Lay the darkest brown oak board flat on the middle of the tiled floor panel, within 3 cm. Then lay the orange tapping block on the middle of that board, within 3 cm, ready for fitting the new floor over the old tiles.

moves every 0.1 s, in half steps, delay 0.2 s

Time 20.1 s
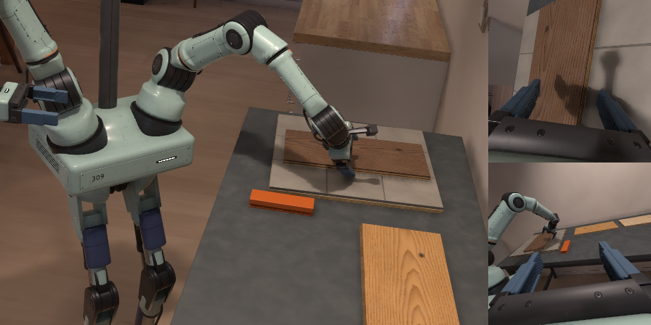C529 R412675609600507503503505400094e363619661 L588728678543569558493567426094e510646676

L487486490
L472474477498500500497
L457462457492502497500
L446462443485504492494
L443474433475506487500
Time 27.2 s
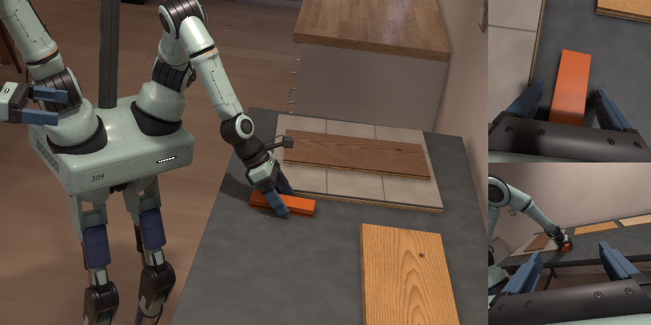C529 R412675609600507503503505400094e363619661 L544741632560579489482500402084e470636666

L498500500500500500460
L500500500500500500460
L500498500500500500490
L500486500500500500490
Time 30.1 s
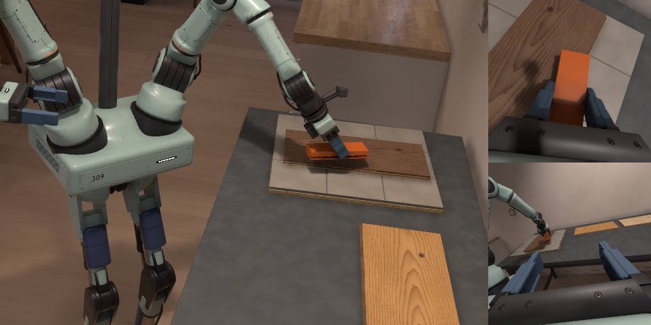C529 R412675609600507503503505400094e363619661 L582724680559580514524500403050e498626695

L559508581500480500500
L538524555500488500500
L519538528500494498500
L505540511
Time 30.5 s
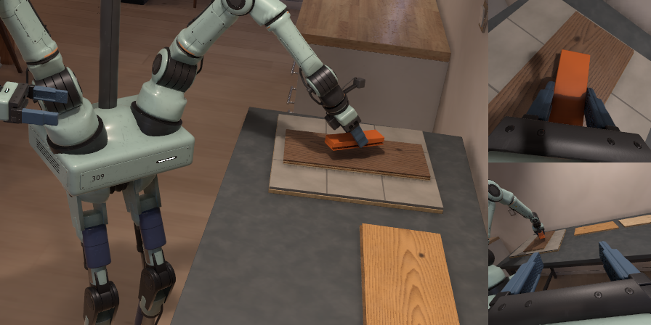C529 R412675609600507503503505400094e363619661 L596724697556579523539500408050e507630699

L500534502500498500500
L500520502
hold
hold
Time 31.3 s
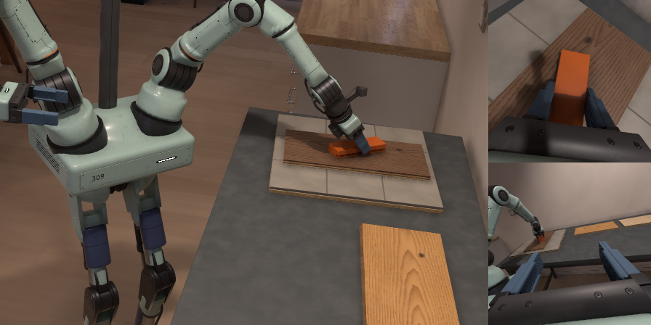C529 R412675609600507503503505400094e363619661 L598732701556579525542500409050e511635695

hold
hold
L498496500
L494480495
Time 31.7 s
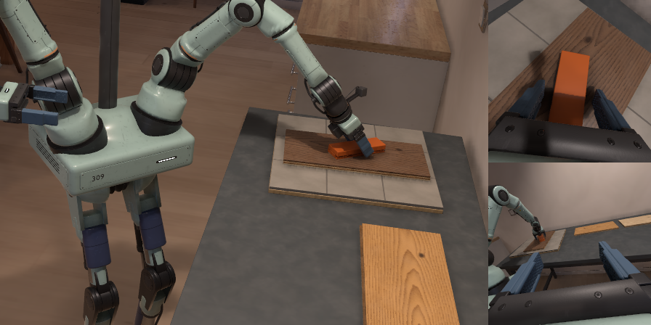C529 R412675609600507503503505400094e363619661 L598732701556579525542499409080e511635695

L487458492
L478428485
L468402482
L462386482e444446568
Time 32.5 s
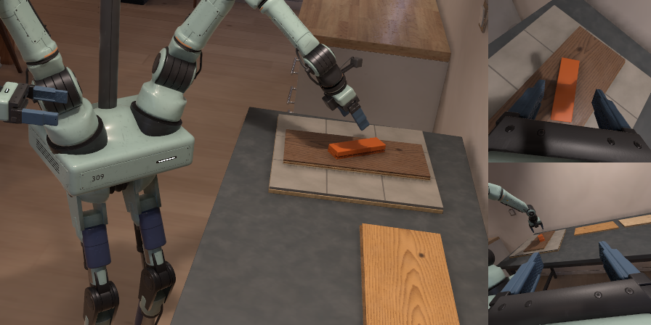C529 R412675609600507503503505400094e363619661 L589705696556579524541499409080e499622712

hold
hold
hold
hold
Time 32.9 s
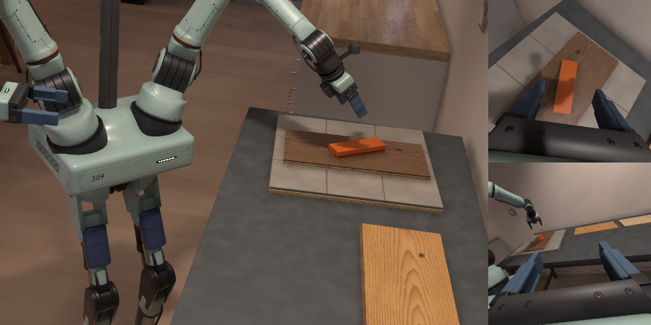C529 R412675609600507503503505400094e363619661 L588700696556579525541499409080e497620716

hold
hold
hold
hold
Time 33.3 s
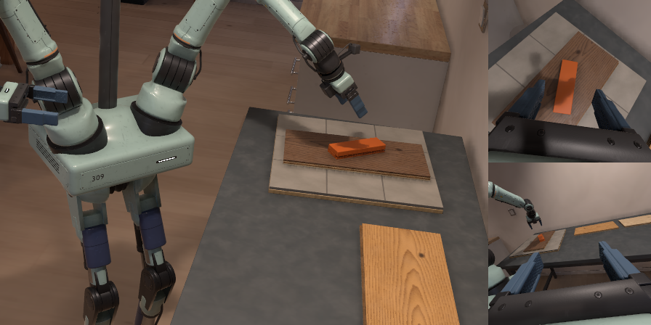C529 R412675609600507503503505400094e363619661 L588700696556579525542500409080e497621716

hold
hold
hold
hold
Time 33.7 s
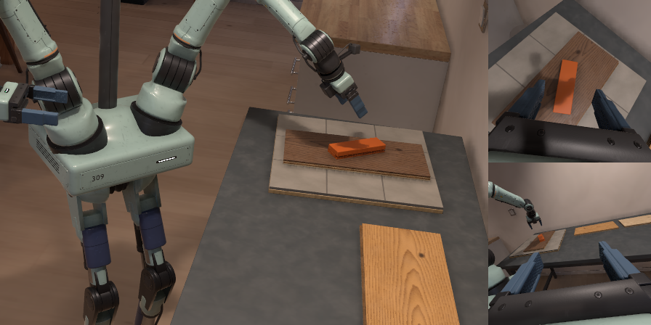C529 R412675609600507503503505400094e363619661 L588700696556579525542500409080e497621716

done
